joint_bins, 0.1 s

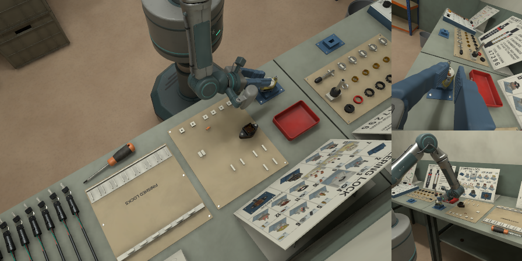R joints 39 47 111 69 71 13, 522 -118 92, 41 81 -43, 91 -38 14, 18. Torso joints 165. Camera 792 -681 964, -33 28 -90, 72 69 -5

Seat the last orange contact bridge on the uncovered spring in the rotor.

129 128 129 130 127 127 51 128
